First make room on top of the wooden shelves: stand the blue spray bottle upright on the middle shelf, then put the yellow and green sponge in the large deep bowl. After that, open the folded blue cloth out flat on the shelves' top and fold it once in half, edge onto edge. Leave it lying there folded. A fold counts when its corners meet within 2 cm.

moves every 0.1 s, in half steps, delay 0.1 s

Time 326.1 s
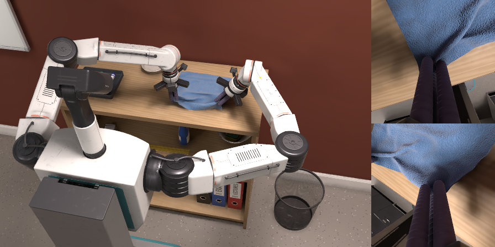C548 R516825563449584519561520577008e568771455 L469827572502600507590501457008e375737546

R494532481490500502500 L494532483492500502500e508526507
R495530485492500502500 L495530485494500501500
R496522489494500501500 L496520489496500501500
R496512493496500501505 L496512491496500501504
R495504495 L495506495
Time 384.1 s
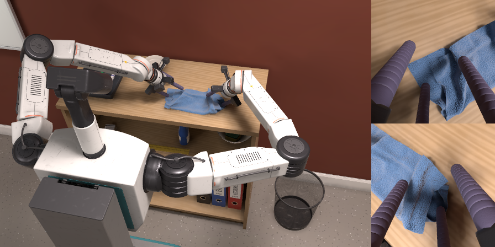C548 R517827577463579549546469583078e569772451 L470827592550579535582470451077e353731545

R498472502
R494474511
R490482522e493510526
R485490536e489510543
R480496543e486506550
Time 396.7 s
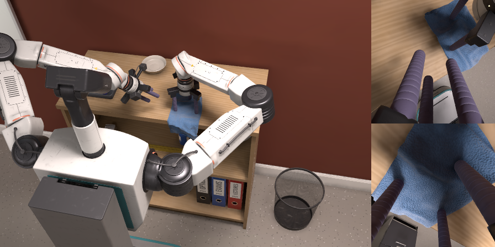C548 R483835566500600501523500597091e547755493 L449812565551579535582469451040e328720533

R490502461
R491502465
R493502475
R497502484
hold
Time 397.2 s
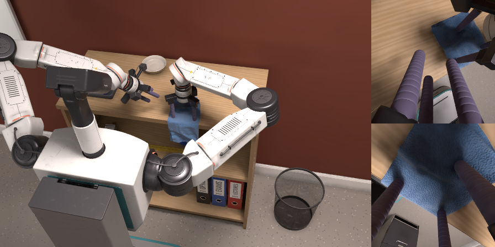C548 R481835557500600500523500597091e550755489 L449812565551579535582469451040e328720533

hold
hold
hold
hold
hold
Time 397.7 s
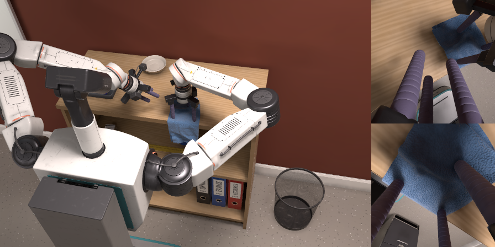C548 R481835557500600500523500597091e551755489 L449812565551579535582469452040e328720533

hold
hold
hold
hold
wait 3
R500502502
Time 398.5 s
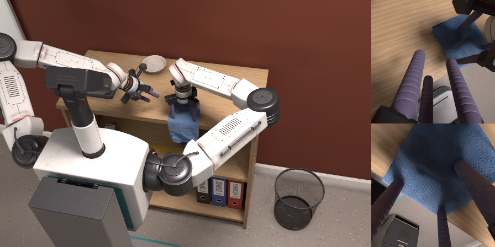C548 R481835557500600500523500597091e551755489 L449812565551579535582469452040e328720533

R502502508
R504502518
R505502525
R507502533
R510502539
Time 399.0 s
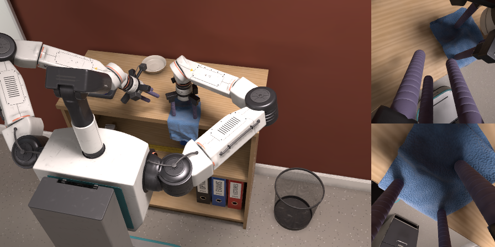C548 R482835561500600500523500597091e549755490 L449812565551579535582469452040e328720533

R510502539e484508520
R510502539e484512520
R510502539
R510502539
R510502539
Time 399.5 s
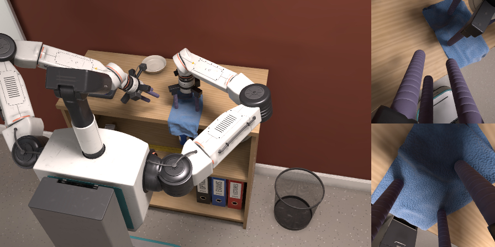C548 R485835572500600500523500597091e545756495 L449812565551579535582469451040e328720533

R510502539
R510502539
R510502539
R510502539
R510502539
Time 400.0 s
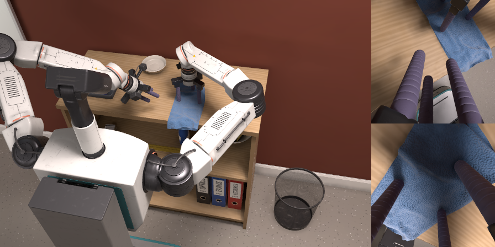C548 R487835583500600500523500597091e540756500 L449812565551579535582469452040e328720533

R510502539
R510502539
R510502539
R510502537
R509502533
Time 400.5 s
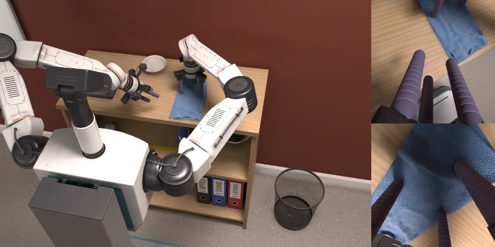C548 R490835594500600500523500597091e533756506 L449812565551579535582469452040e328720533

R508502527
R506502519
R503502514
hold
hold
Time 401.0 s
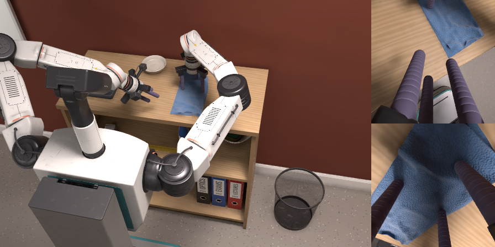C548 R491835600500600500523500597091e528757509 L449812565551579535582469452040e328720533

hold
L514506497
L528516496
L544528497502500500500
L556534496e564520531
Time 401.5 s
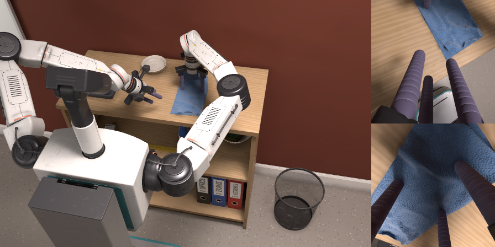C548 R491835600500600500523500597091e528757509 L453815565551579535582469451040e332720535

L560538495e568528533
L558536496e567530529
L548532496e558528523
L538530498e545526517
L524526499e532524514
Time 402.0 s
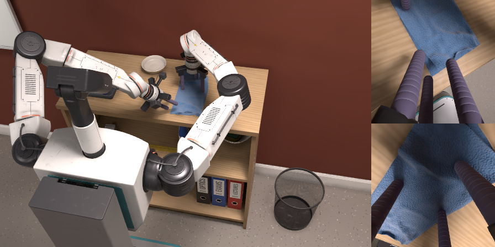C548 R491835600500600500523500597091e528757509 L468825565550579535582469451040e349726542

L512520498e519522510
L504514499e509516506
L500508498e505514505
L500504498
L500504498
